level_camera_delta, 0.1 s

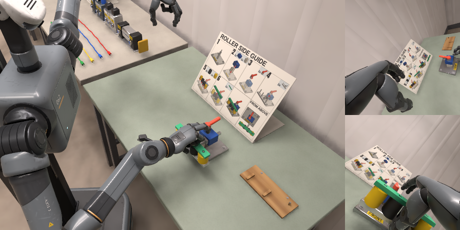R 82 782 679, 54 76 35, 64 -64 41, 89, tips 17 -7 123, 28 98 125, 6 98 125, -13 40 67. L -30 500 1019, 0 100 -1, -100 0 -3, 58, tips 16 -9 123, 27 -84 125, 6 -84 124, -13 -40 66. Base. Camera 892, 0 70 72, 100 0 0

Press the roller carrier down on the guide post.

R494499496501500499491t501509502i500500500m500500500 L501501501500500500499t500500500i500500500m500501500r500500500 B500500500
